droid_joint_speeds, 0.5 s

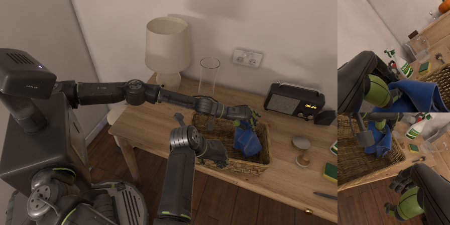R joints 106 53 -92 112 -110 79 -116, 511 -213 221, -1 -1 -100, 100 -5 -1, 30, tips 14 25 124, 21 69 125, 4 70 125, -13 70 122, -27 72 109. L joints 85 -9 -97 27 57 -3 37, 764 -135 189, 56 -38 -73, -61 40 -68, 3, tips 15 -29 123, 21 -48 125, 3 -47 125, -12 -47 121, -28 -88 110. Torso joints 330. Camera 263 -506 863, 23 64 -73, 93 -36 -3

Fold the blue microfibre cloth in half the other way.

[0.00, 0.00, 0.00, 0.00, 0.00, 0.00, 0.00, 0.69, 0.000, 0.000, 0.000, 0.000, 0.000, 0.000, 0.000, 0.000, 0.000, 0.000, 0.000, 0.000, 0.000, 0.000, 0.000, 0.03, 0.09, 0.09, 0.19, -0.13, -0.15, 0.06, 1.00, 0.000, 0.000, 0.000, 0.000, 0.000, 0.000, 0.000, 0.000, 0.000, 0.000, 0.000, 0.000, 0.000, 0.000, 0.000, 0.000]
